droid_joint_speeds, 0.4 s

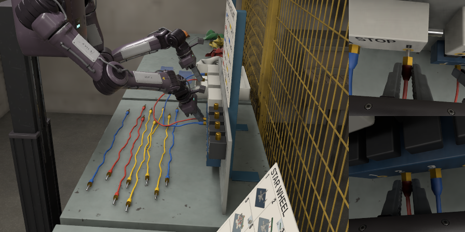R joints 42 -1 -69 54 -19 -41 96, 586 130 68, 51 28 -81, -1 -94 -33, 14. L joints 11 6 13 99 -49 -76 37, 577 276 199, 52 -1 -85, -2 -100 0, 14. Torso joints 925. Base. Camera 545 -1402 771, -4 91 -42, 100 6 2

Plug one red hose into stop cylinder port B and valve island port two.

[-0.01, 0.01, 0.00, 0.03, 0.00, -0.01, 0.00, 1.00, 0.12, 0.05, -0.08, -0.16, 0.08, 0.03, -0.01, 1.00, 0.000, 0.000, 0.000, 0.002]
